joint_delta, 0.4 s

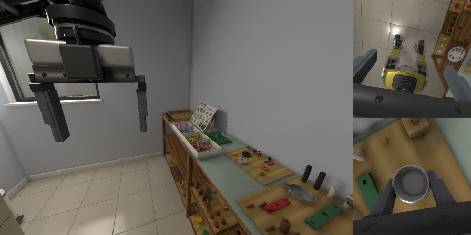R joints 91 104 -120 74 -115 56 89, 184 -767 903, -10 -48 -87, -97 23 -1, 51. L joints 124 16 -73 86 -56 115 -98, 340 32 1316, 0 0 -100, 0 -100 0, 110. Torso joints 474. Base. Camera 129 -28 1392, 91 -28 -30, -29 -96 0

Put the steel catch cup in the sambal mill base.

R490511593661435608544490 L500501500501500500500500 B500500500
